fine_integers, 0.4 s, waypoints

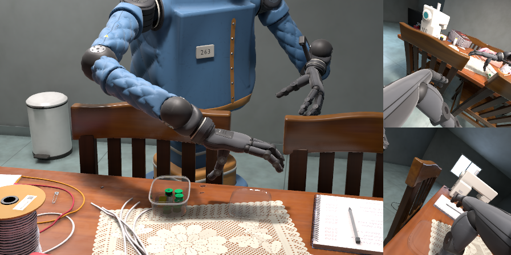R 675 -300 858, 18 25 -95, 69 66 31, 96, tips 17 -37 106, 32 130 107, 6 131 108, -20 130 104. L 455 45 899, -20 -79 -58, -97 9 21, 96, tips 17 13 122, 29 -106 124, 6 -107 125, -18 -107 121. Camera 1564 -1033 1429, -78 51 -37, 55 83 -1
67530,-29951,85809,11780,27956,4735,9600,1652,-3676,10633,3182,12992,10653,560,13076,10760,-2047,13032,10391,45457,4527,89854,16043,-15898,5846,9600,1684,1261,12197,2906,-10594,12350,560,-10686,12460,-1799,-10704,12098

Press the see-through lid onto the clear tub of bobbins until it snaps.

69014,-29763,82967,12042,29058,1676,9600,1658,-2183,11787,3040,11392,11899,560,11595,11965,-1915,11648,11545,45481,4515,89799,16036,-15900,5853,9600,1683,1261,12197,2905,-10594,12350,560,-10686,12460,-1800,-10705,12098
